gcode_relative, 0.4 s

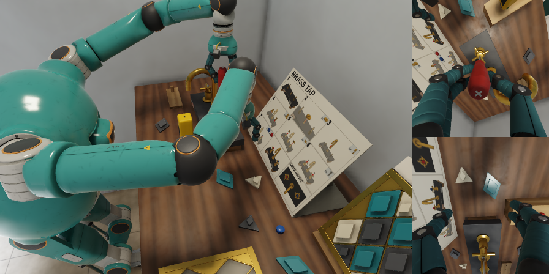R 557 -78 151, 0 0 -100, -100 -1 0, 104, tips 0 -61 146, 12 60 147, -12 60 147. L 552 90 275, 0 0 -100, -85 53 -1, 17, tips 0 18 145, 12 -19 146, -12 -15 145. Base. Camera 342 -656 692, 15 74 -65, 98 -21 -2

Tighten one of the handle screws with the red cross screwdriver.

T2 G91 G1 X-0.6 Y-0.2 Z7.7 A0.0 B0.0 C0.0 S2.4
